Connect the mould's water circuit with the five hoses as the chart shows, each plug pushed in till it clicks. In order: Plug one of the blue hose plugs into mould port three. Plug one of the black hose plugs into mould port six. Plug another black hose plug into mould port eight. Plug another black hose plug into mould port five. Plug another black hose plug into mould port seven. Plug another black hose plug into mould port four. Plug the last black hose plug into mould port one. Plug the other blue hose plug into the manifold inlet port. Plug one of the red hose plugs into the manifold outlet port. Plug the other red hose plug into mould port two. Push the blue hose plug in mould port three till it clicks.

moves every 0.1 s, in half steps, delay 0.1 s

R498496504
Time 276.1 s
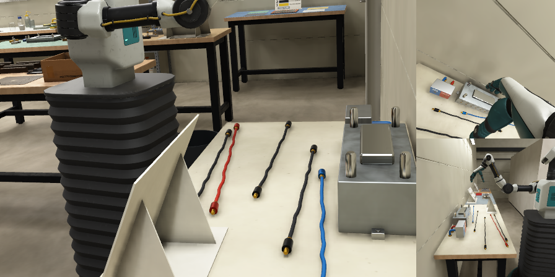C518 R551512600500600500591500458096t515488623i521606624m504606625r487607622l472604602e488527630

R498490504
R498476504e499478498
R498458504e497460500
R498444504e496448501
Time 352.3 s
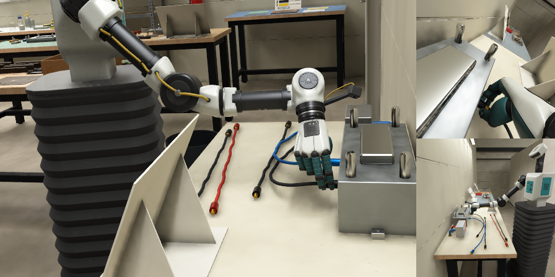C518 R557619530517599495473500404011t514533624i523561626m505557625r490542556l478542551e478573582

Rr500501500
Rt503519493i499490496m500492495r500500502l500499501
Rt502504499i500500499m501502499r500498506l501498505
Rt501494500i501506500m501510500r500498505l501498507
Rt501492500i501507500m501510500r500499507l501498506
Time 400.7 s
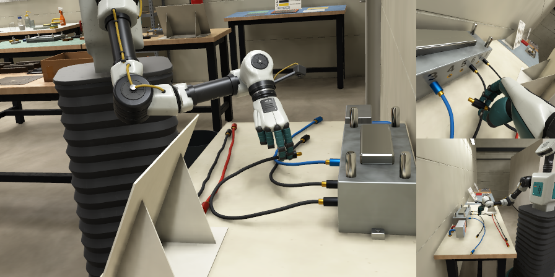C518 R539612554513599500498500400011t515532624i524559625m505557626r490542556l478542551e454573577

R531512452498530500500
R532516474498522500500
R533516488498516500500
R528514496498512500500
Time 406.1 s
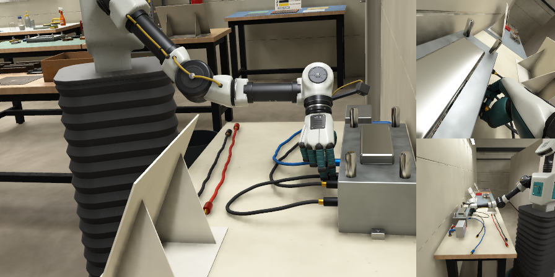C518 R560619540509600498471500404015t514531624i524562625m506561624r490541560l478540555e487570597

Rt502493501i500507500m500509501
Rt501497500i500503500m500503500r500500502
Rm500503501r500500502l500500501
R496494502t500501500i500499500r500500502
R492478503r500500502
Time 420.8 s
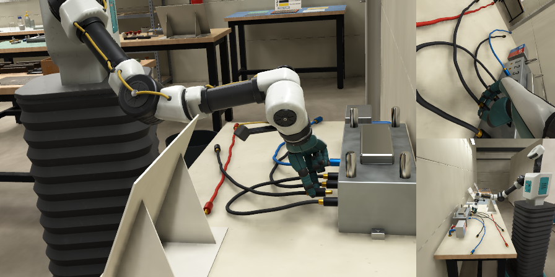C518 R548620521526594480521515597011t515532624i524557625m507559626r490543556l478542551e463567542

R512496499
R510494498
R508496500
R506494501
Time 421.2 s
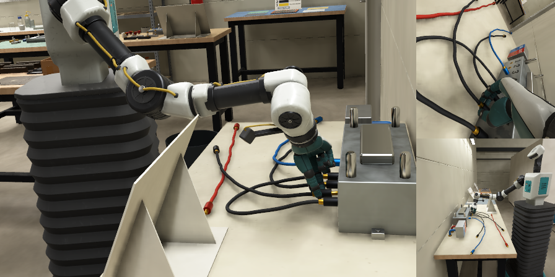C518 R550620520526594480521515597011t515532624i524557625m507559626r490543556l478542551e467564543

R504496501
hold
hold
hold
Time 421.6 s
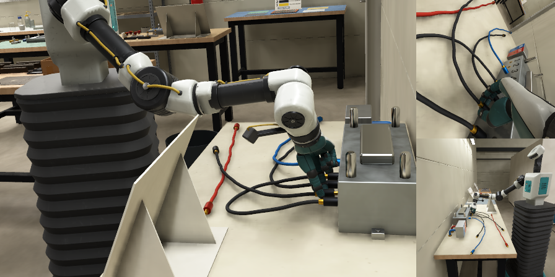C518 R551620520526594480520515597011t516532624i524557625m507559626r490543556l478542551e468564544

R502494500499500496500
R504494499498500492500
R506492499496500491500
R508490498496500491500
R510488498498500492500
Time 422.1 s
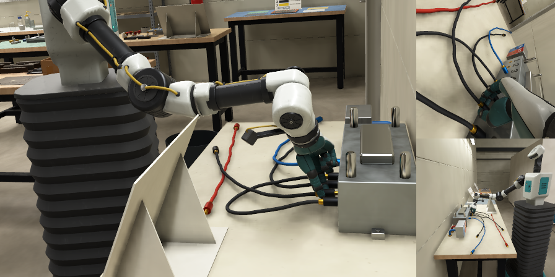C518 R552620520530593479521515597011t517532624i524557625m507559626r490543556l478542551e466565543

R513488495499500494500
hold
R510490498500502498500
R508492498500502500500
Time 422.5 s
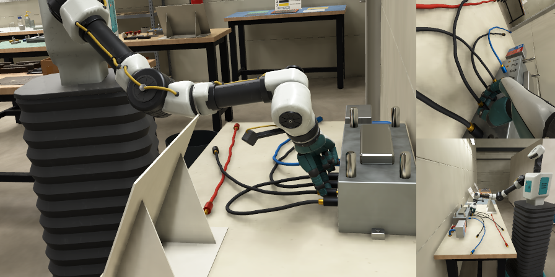C518 R553619519532593479521515597010t517533624i525558625m507559626r490543556l478542551e467564543

hold
R504494499497500497500
R498494500497500495500
R494494501
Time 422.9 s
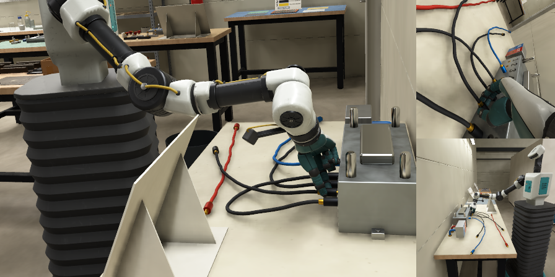C518 R553619519531593479521515597010t517533624i525558625m507559626r490543556l478542551e467564543

R494494501
hold
hold
Rt501523491
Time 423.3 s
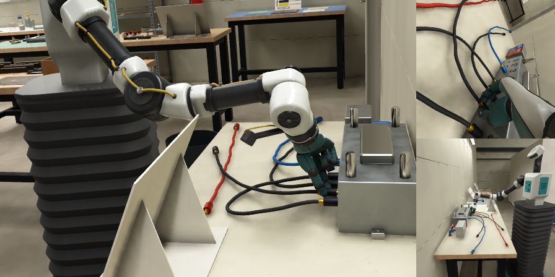C518 R553619519533592478521515597010t517533624i525558625m507559626r490543556l478542551e465566542

Rt500516494i498493497m499491495r500500502l500499501
Rt499502498i499503499m500502498r500498506l501498505
Rt499493500i501510500m500509499l501498508
Rt499491501i500511501m500510500r500498507
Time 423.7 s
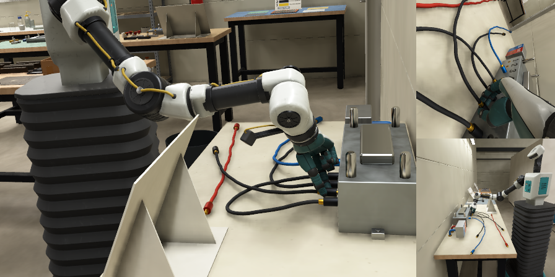C518 R552619519533592478521515596012t516533624i524559625m506560625r490542558l478541552e464566542

Rt499490501i500510500m500509500
Rt499496501i499504500m500508501r500500502l500500502
Rt500499500i499500500m500508501r500500502
hold
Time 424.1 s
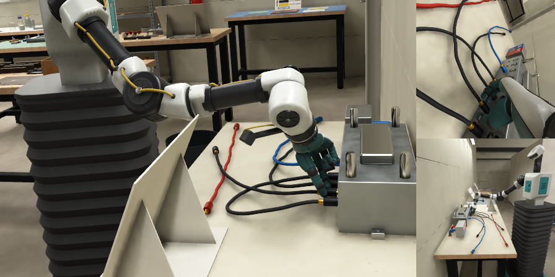C518 R552619519533592478522515596030t515523624i524571625m506567624r490540565l479539559e464566542

R497498507m500507502r500500501
Rm500507502
Rm500507502
Rm500507502
Rm500507502
R493486508500502500500
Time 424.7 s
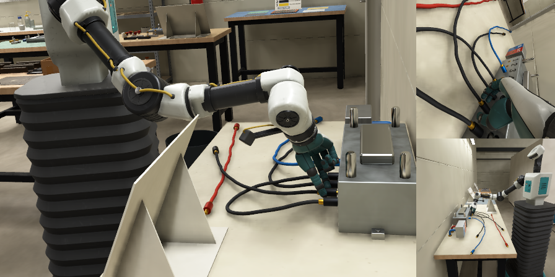C518 R552619519533592478522515596030t515524624i523569625m506569625r490540566l478539560e464566542

R486466511500508500500
R478452511500526500500
R474452512502554502500m500497499
R474460512505578505500m500495499
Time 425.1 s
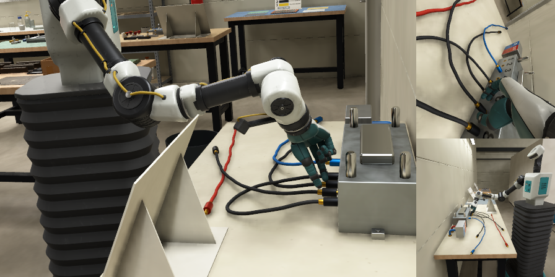C518 R549613520530592474533515593033t515524624i523569625m506575627r490540566l478539560e459568539

R482472510512592508500m500495499
R492480508516600509500
R497488505522608507500
R499492504524612505500
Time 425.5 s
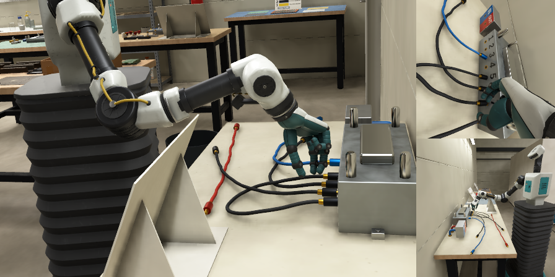C518 R545608521503596472587511548030t515524624i523569625m506570626r490540566l478539560e449574540

R498494500527612500500
R498494500526612496500
R500496498525612492500
R502498498524612487500
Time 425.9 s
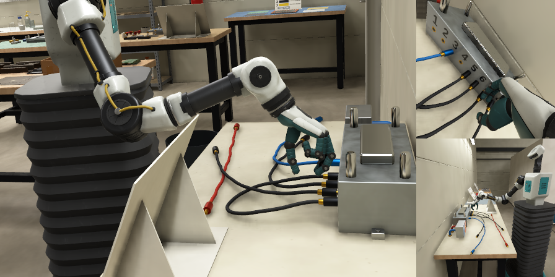C518 R545607522491599494597507476030t515524624i523569625m506570625r490540566l478539560e450578546

R503500497518614482500
R506504499516614480500
R508506500511612477500
R510508500507612476500
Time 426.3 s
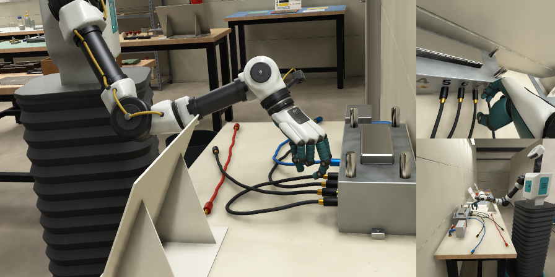C518 R547608521507599508553503415030t515524624i523569625m506570625r490540566l478539560e454582556

R513510501502606479500
R515516503498598484500
R517522502498584490500
R516528500497568497500
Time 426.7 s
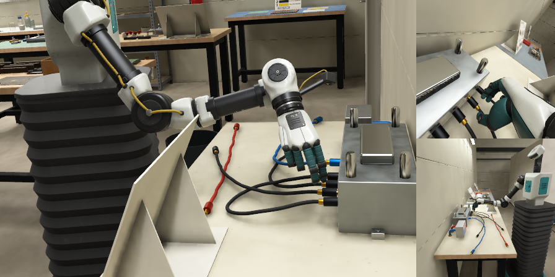C518 R550612521522598498488501401030t515524624i523569625m506570625r490540566l478539560e466579568

R512532499498544500500
R504532501500522500500
R500526502500508500500
R498518502
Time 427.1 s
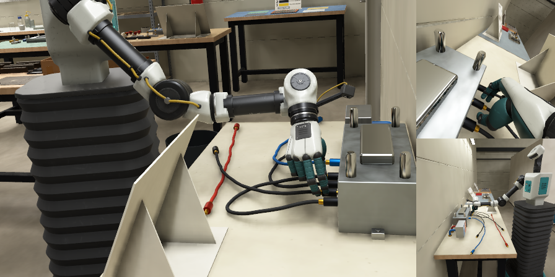C518 R552619520521598493468500405030t515524624i523569625m506570625r490540566l478539560e473575572

R498508502
hold
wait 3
R494496501
R494494501
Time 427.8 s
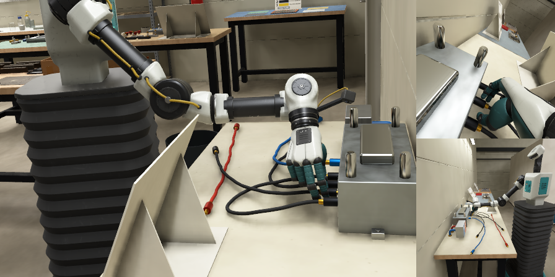C518 R552620520521598493468500405030t515524624i523569625m506570625r490540566l478539560e473575572

hold
hold
Rt500501500i500499500m500498500
R500494500501500504500t500505500i500495500m500495500
R502492498502498510500m500495500
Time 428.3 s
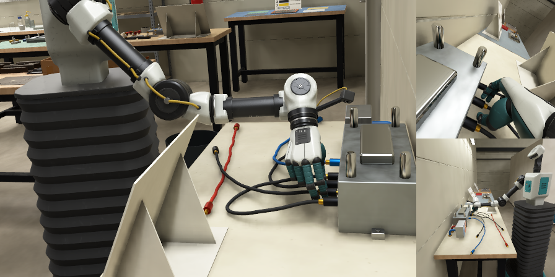C518 R552620520520598493468500405030t515524624i523569625m506569625r490540566l478539560e473575572

Rt500505500i500495500m500495500
Rt500504500i500495500m500495500
Rt500504500i500495500m500495500
Rt500504500i500494500m500494500
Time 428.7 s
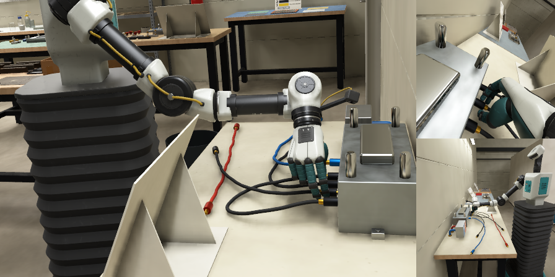C518 R552619519516599494468500405017t515530624i524563626m506562626r490540566l478539560e475573572

Rt500499500i500500499m500494500
Rm500494500
R498496500500494500500t500507498i499494498m500498498
R498496498500488500500t501519495i499489498m500494496r500501498l501500498
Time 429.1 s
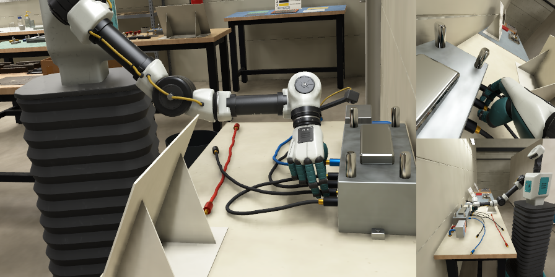C518 R552619519516599494469500405015t515529625i524562625m506557626r490540566l478539560e475573571

R500494500500488500500t502528490i498486496m499490494r500500497
R502494502t503529489i497485495m499489494r500500497l501500497
R507494505i497484494m499488494r500500497
R513494503500498502500r500500497l500500498
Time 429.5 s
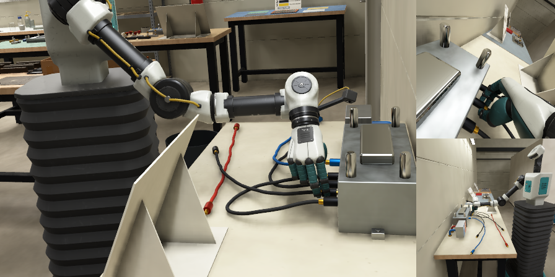C518 R552619519516599496474500403011t515533624i523560626m505557625r490540563l479539557e474574571

R517494504r500500497l500500498
R521494503r500500497l500500498
R521494503
R526494505r500501497l500501498
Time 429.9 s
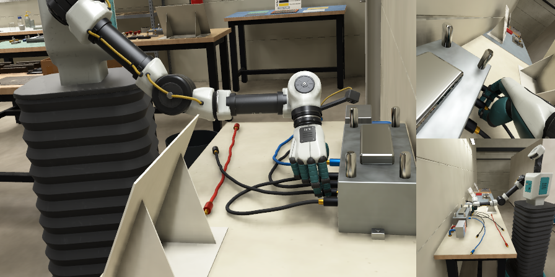C518 R553619519514599496475500403011t514533624i524560626m505557625r490540560l479539555e476572571

R526494505
R526494505
R526494505m500487494r499501499l500501498
hold
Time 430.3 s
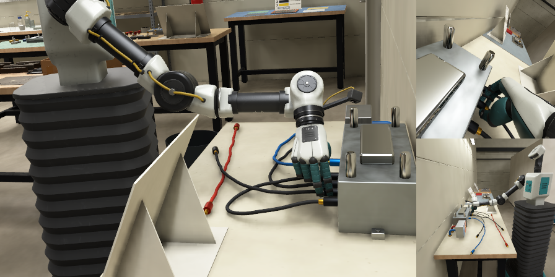C518 R554619519514599496474499403011t513533624i524561626m505557625r490541557l479540553e478570572

R511496506
R505496503r500501499l500501499
R500498502501500496500
R496498501
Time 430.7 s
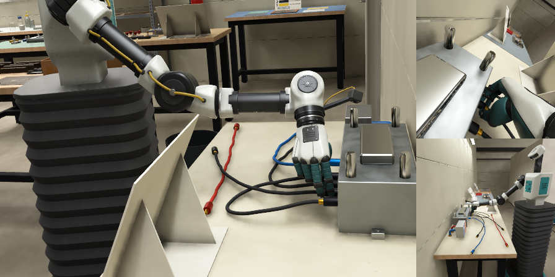C518 R554619519515599496475500403011t513533624i524560626m505557625r490542556l478542551e477571571

R497498503499500496500
hold
hold
R498498502500500500500
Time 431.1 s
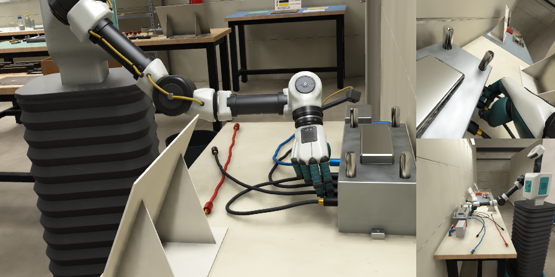C518 R554619518516599495474500403011t514533624i524560626m505557625r490542556l478542551e475572571

hold
Rt504525490i497486495m500489494l500499501
Rt502513495i499494497m501498497r500499504l501498502
Rt501498499i500504499m501508499r500498508l501499505
Rt501493500i500507499m501511500l501498505
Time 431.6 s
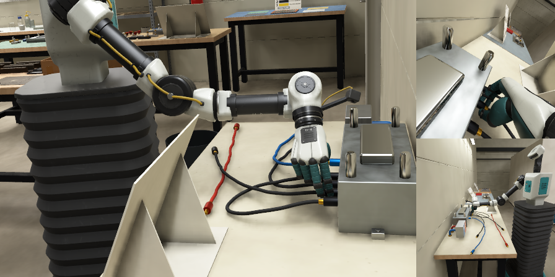C518 R554619519516599496474500403013t514532624i524562625m506559624r490541560l478540553e475572571

Rt501492501i500507500m500511501
Rm500506501r500500502l500500502
Rt500498500i500502500m500501500r500500502l500500502
Rm500499500r500500502
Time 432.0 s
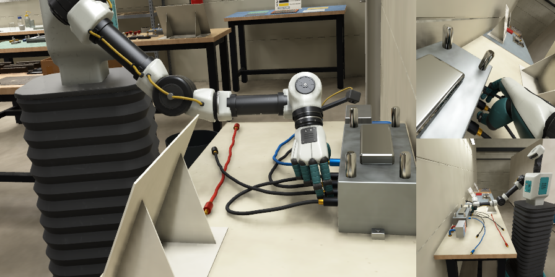C518 R554619518516599496474500403028t515525624i524568625m506569625r490540565l478540558e475572571

R495486503t500501500i500499500l500500502
R489468505
R475446508l501500501
R459428511
R447430522500490500500
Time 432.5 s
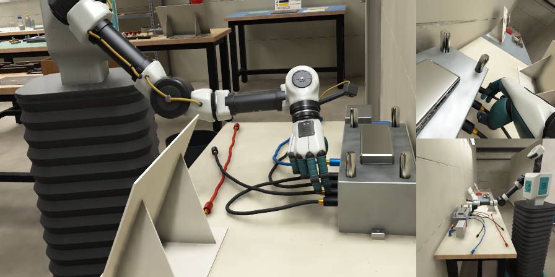C518 R552614519516599495474500403027t515526625i524568625m506568625r490540566l478540559e473574570

R439444538500468500500
R439466550498450502500
R449482554498440502500
R461492554498434500500
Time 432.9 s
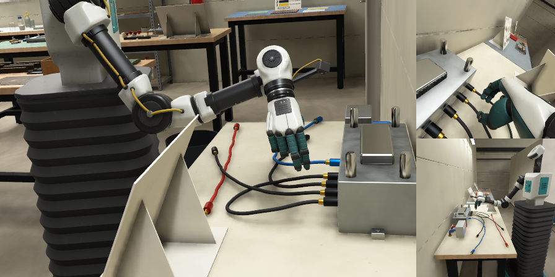C518 R540603527517599499497499400027t515526625i524568625m506568625r490540566l479539559e456585568

R467498552498432500500
R469500552498434500500
R469500552498434500500
R469502554498434498500
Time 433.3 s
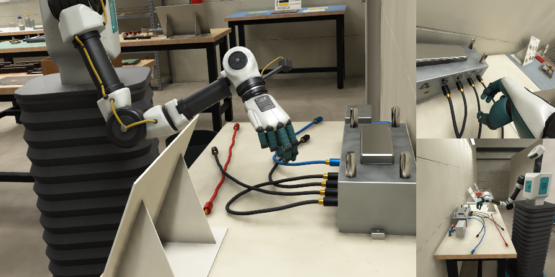C518 R533603537516599505542498409027t515526625i524568625m506568625r490540566l479539559e441591566

R471502554498434498500
R471502554500434498500
R472502551500434500500
R472504551500434500500
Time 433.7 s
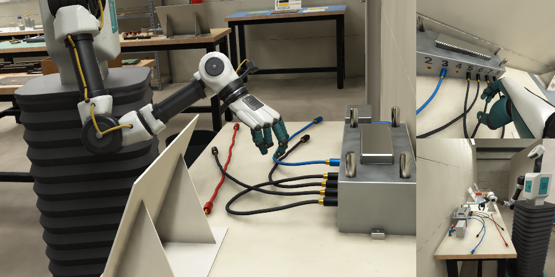C518 R528604546513599509574496433027t515526625i524568625m506568625r490540566l479539559e430592562

R474504549500436498500
R475504546500442498500
R478502542500450498500
R483502534502458500500
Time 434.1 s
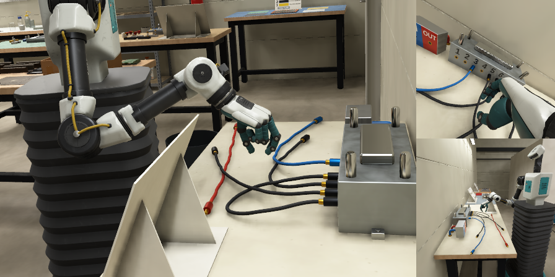C518 R522605557509599513597495475027t515526625i524568625m506568625r490540566l479539559e418588551

R488500527502466500500
R493500522500474500500
R494500518500478500500
R495500513500486500500
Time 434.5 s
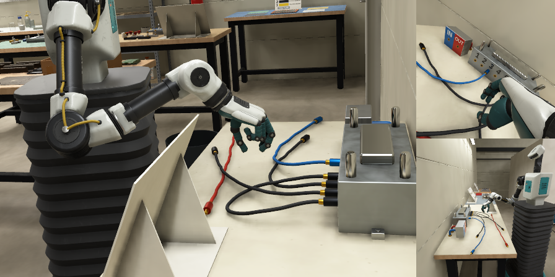C518 R519606562506599514600494497027t515526625i524568625m506568625r490540566l479539559e416585546

R498498509500492500500
R499498504
hold
R500498502
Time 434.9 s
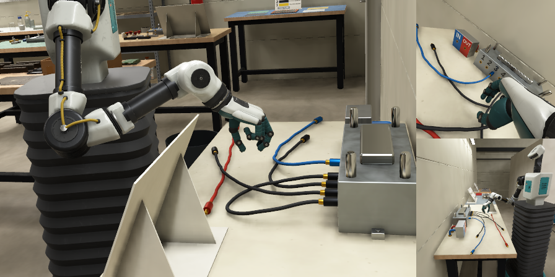C518 R518606563505599515600494503027t515526625i524568625m506568625r490540566l479539559e416584544

hold
B499504500
B496512500
B493522500
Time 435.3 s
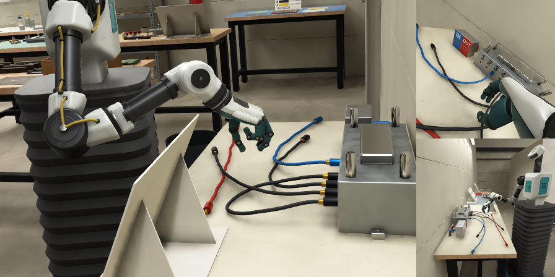C518 R518606563505599515600494502027t515526625i524568625m506568625r490540566l479539559e415584547

B490530500
B488537500
B486543500
B484549500
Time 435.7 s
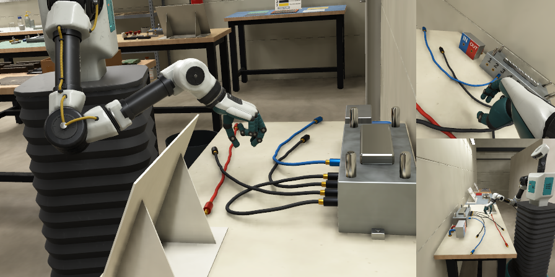C518 R513606578505599515600494502027t515526625i524568625m506568625r490540566l479539559e410585563

B483553500
B482555501
B482555501
B482554500
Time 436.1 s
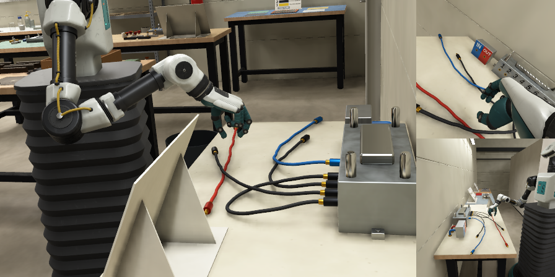C518 R506606600505599515600494503027t515526625i524568625m506568625r490540566l479539559e402584585

B483552500
B484548500
B486542500
B488536500
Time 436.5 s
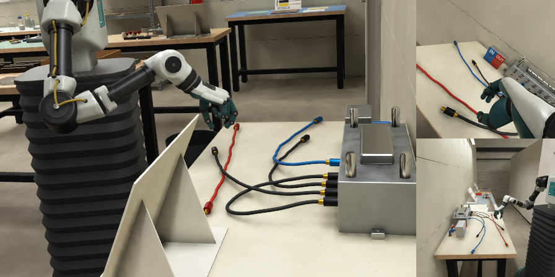C518 R498606621505599515600494503027t515526625i524568625m506568625r490540566l479539559e395584604

B491528500
B494519500
B497510500
hold
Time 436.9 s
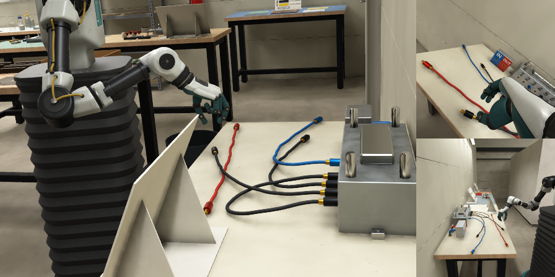C518 R495606632505599515600494503027t515526625i524568625m506568625r490540566l479539559e392584613

hold
hold
hold
hold
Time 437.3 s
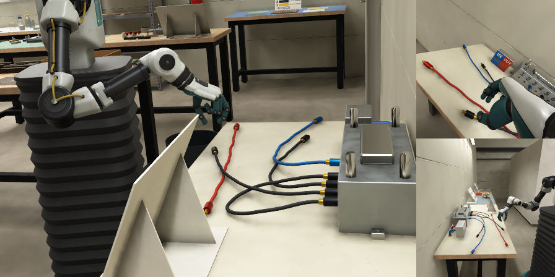C518 R495606631505599515600494503027t515526625i524568625m506568625r490540566l479539559e392584613

R501520504500498500500
R502548498500494500500
R503570493500492500500
R503572493
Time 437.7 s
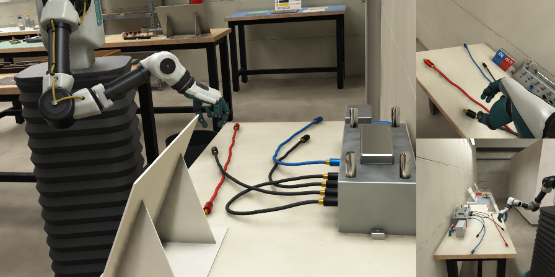C518 R495612631505599515600494505027t515526625i524568625m506568625r490540566l479539559e391585616

R502566498500496500500
R500556500
R500540502
R500530502
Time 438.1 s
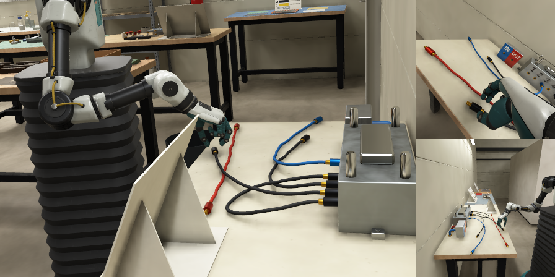C518 R495624630504599515600494508027t515526625i524568625m506568625r490540566l479539559e390587620

R500520502
R500514502
R500506502
hold
